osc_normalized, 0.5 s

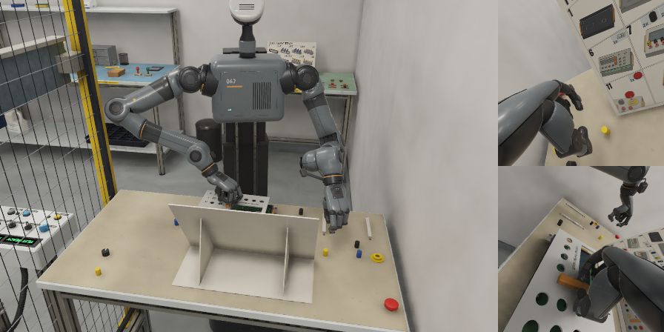R 342 -91 72, 1 5 -100, 49 87 5, 2, tips 16 32 108, 25 56 109, 6 45 63, -14 42 57. L 575 224 112, 0 0 -100, -100 -9 0, 17, tips 17 -23 107, 26 -69 109, 6 -44 75, -13 -40 67. Camera 1590 -121 863, -89 7 -45, 8 100 0

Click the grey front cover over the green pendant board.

[0.014, 0.081, -0.061, 0.000, 0.000, 0.000, 1.00, 0.006, 0.002, 0.001, 0.000, -0.002, -0.007, 0.000, 0.000, 0.000, 0.000, 0.000, 0.000, 0.000, 0.000, 0.000, 0.000, 0.000, 0.000, 0.65, 0.000, 0.000, 0.000, 0.000, 0.000, 0.000, 0.000, 0.000, 0.000, 0.000, 0.000, 0.000]
